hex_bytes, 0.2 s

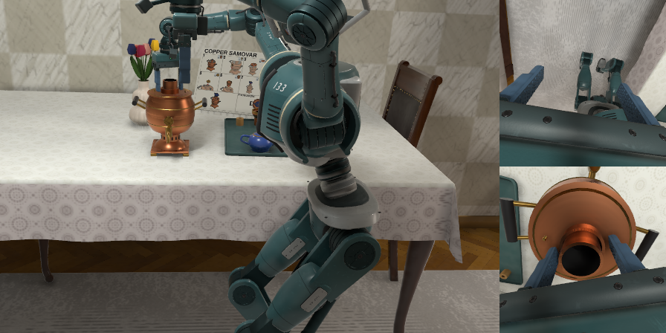R -262 449 1862, 0 100 0, -87 0 -50, 74. L -125 235 1122, 0 100 0, -10 0 100, 110. Base. Camera 1466, 2 37 93, 100 -5 0

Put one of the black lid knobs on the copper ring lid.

7FB7FA6FC80980C800531800800800800800800000800800800
